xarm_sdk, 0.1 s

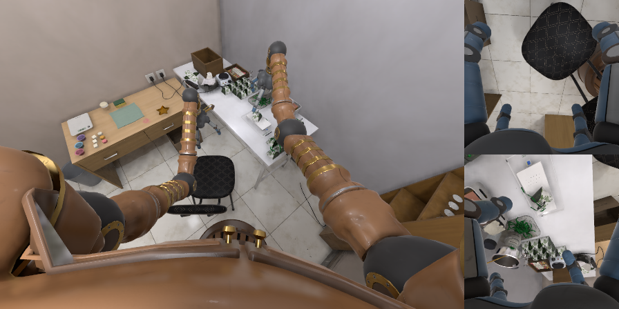R 942 -82 1024, 20 4 -98, 37 92 11, 130, tips 0 -75 179, 146 0 157, 0 74 179, -144 0 159. L 704 283 888, 5 -1 -100, 5 -100 1, 195, tips 0 110 179, 110 0 179, 0 -110 179, -110 0 179. Camera 106 10 1667, 50 7 -86, 13 -99 0
right.set_servo_cartesian([942.0, -81.7, 1023.6, 173.5, 10.0, 157.3])
right.set_gripper_position(565)
right.move_thumb(0.0, -75.0, 178.9)
right.move_index(145.9, -0.1, 157.4)
right.move_middle(0.0, 74.4, 179.0)
right.move_ring(-144.3, -0.1, 159.2)
left.set_servo_cartesian([703.7, 283.1, 888.4, 179.3, -3.1, 3.2])
left.set_gripper_position(850)
left.move_thumb(0.0, 109.8, 178.8)
left.move_index(109.8, 0.0, 178.8)
left.move_middle(0.0, -109.9, 178.8)
left.move_ring(-109.8, 0.0, 178.8)

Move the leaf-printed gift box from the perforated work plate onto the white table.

right.set_servo_cartesian([941.7, -81.1, 1004.3, 173.5, 10.0, 157.3])
right.set_gripper_position(566)
right.move_thumb(0.0, -75.1, 178.9)
right.move_index(146.0, -0.1, 157.3)
right.move_middle(0.0, 75.2, 179.2)
right.move_ring(-146.4, -0.1, 156.9)
left.set_servo_cartesian([703.3, 282.5, 869.8, 179.3, -3.1, 3.2])
